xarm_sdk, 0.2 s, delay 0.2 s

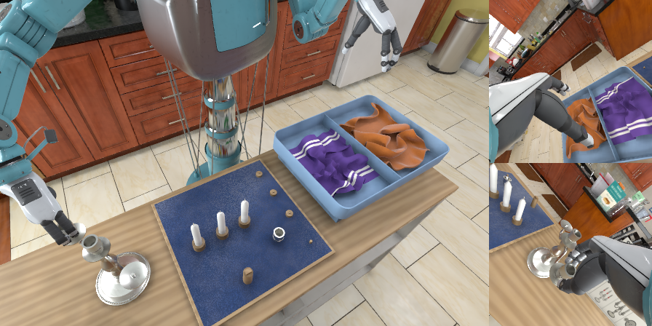R 244 -635 184, -1 0 -100, 100 -7 -1, 36, tips 15 21 124, 23 72 125, 6 72 125. L 448 126 372, 0 0 -100, -100 0 0, 96, tips 15 12 123, 21 -106 124, 4 -106 125. Base. Camera 702 -559 713, -46 46 -75, 69 72 2
right.set_servo_cartesian([244.2, -634.7, 184.3, -179.3, 0.3, 85.8])
right.set_gripper_position(320)
right.move_thumb(14.9, 21.0, 124.2)
right.move_index(23.5, 72.2, 125.1)
right.move_middle(5.9, 72.2, 124.9)
left.set_servo_cartesian([447.9, 126.5, 371.8, -180.0, 0.0, -90.0])
left.set_gripper_position(850)
left.move_thumb(15.1, 12.0, 123.1)
left.move_index(21.2, -105.7, 124.2)
left.move_middle(4.1, -106.2, 125.3)
base.move(0.0, 0.0, 0.0)

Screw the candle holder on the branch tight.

right.set_servo_cartesian([245.9, -636.1, 186.4, -180.1, -0.1, 129.5])
right.set_gripper_position(48)
right.move_thumb(18.1, 57.5, 112.3)
right.move_index(22.2, 53.3, 120.2)
right.move_middle(5.9, 53.9, 119.2)
left.set_servo_cartesian([448.0, 126.5, 371.8, -180.0, 0.0, -90.0])
